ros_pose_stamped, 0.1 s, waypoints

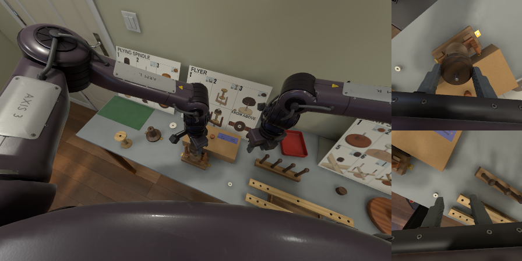R 396 -216 216, 0 0 -100, 26 -97 0, 44. L 422 19 160, 0 0 -100, 86 52 0, 52. Base. Head 3 57. Camera 126 2 750, 54 3 -84, 5 -100 0
right_pose: {position: {x: 0.3958, y: -0.2161, z: 0.2159}, orientation: {x: -0.992, y: -0.129, z: -0.001, w: 0.001}}
right_gripper: {position: 0.0436}
left_pose: {position: {x: 0.4221, y: 0.0191, z: 0.1596}, orientation: {x: -0.492, y: -0.871, z: -0.002, w: 0.001}}
left_gripper: {position: 0.0524}
base: {forward: 0.0000, left: 0.0000, turn_left: 0.000}
head: {pan: 0.053, tilt: 1.001}

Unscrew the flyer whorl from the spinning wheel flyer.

right_pose: {position: {x: 0.3966, y: -0.2166, z: 0.2153}, orientation: {x: -0.992, y: -0.129, z: -0.001, w: 0.001}}
left_pose: {position: {x: 0.4219, y: 0.0191, z: 0.1612}, orientation: {x: -0.365, y: -0.931, z: -0.002, w: -0.002}}
left_gripper: {position: 0.0425}
base: {forward: 0.0003, left: 0.0002, turn_left: 0.000}
head: {pan: 0.063, tilt: 0.998}
